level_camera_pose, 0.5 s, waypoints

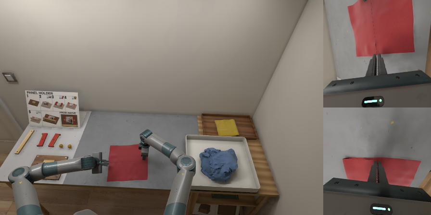R -107 1333 828, -11 99 1, -2 0 -100, 4. L -361 1299 765, 18 84 51, 7 50 -86, 5. Base. Camera 1349, 1 70 71, 100 -2 0
R473833457489599501498500400004 L410825441518584551507550414005 B500500500

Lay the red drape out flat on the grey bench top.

R475828452489599501498500400007 L415825432513597522506522403007
